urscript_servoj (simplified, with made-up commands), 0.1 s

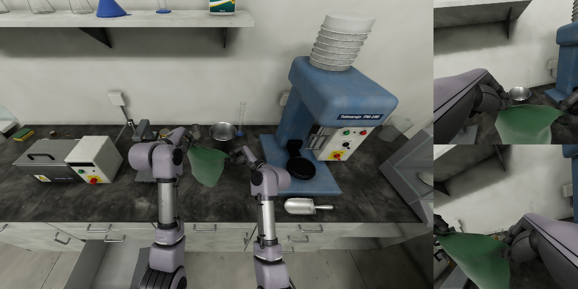R joints 31 -13 90 25 -59 28, 689 -44 1086, 26 81 -53, 97 -20 16, 0, tips 13 40 124, 21 50 125, 5 46 125, -12 43 55, -28 40 51. L joints 40 -16 95 4 -76 17, 689 88 1163, 32 -49 -81, -95 -10 -30, 0, tips 11 -48 124, 21 -49 125, 5 -55 127, -12 -43 55, -28 -40 51. Torso joints 510. Base. Head 0 46. Camera 241 0 1625, 70 0 -72, 0 -100 0
right: servoj([0.5405, -0.2235, 1.5660, 0.4351, -1.0347, 0.4926])
right: rq_move(255)
right: set_thumb([0.013, 0.040, 0.124])
right: set_index([0.021, 0.050, 0.125])
right: set_middle([0.005, 0.046, 0.125])
right: set_ring([-0.012, 0.043, 0.055])
right: set_little([-0.028, 0.040, 0.051])
left: servoj([0.7030, -0.2826, 1.6586, 0.0705, -1.3261, 0.2992])
left: rq_move(255)
left: set_thumb([0.011, -0.048, 0.124])
left: set_index([0.021, -0.049, 0.125])
left: set_middle([0.005, -0.055, 0.127])
left: set_ring([-0.012, -0.043, 0.055])
left: set_little([-0.028, -0.040, 0.051])
set_torso([0.510])
set_base([0.000, 0.000, 0.0000])
set_head([0.0012, 0.7993])

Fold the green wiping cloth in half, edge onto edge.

right: servoj([0.5452, -0.2123, 1.6745, 0.4137, -1.1842, 0.4742])
right: set_thumb([0.022, 0.083, 0.098])
right: set_index([0.019, 0.025, 0.113])
right: set_middle([0.005, 0.026, 0.111])
left: servoj([0.6809, -0.2713, 1.7314, 0.1404, -1.4032, 0.3119])
left: set_thumb([0.022, -0.089, 0.097])
left: set_index([0.019, -0.025, 0.112])
left: set_middle([0.005, -0.031, 0.111])
left: set_ring([-0.012, -0.043, 0.056])
left: set_little([-0.027, -0.040, 0.051])
